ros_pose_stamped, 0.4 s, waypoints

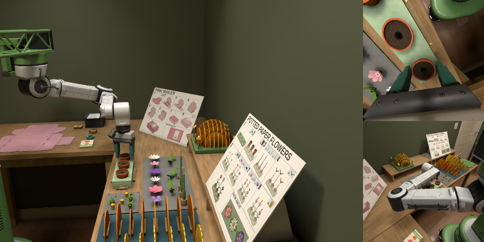R 399 -406 838, 0 1 -100, -1 100 1, 64. Base. Camera -910 -1089 1445, 92 28 -29, 29 -96 -1
pose: {position: {x: 0.3986, y: -0.4061, z: 0.8380}, orientation: {x: 0.003, y: -1.000, z: -0.004, w: 0.001}}
gripper: {position: 0.0636}
base: {forward: 0.0000, left: 0.0000, turn_left: 0.000}

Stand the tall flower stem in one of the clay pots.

pose: {position: {x: 0.3987, y: -0.4062, z: 0.8478}, orientation: {x: 0.004, y: -1.000, z: -0.004, w: 0.001}}
gripper: {position: 0.0669}
base: {forward: 0.0001, left: 0.0000, turn_left: 0.000}
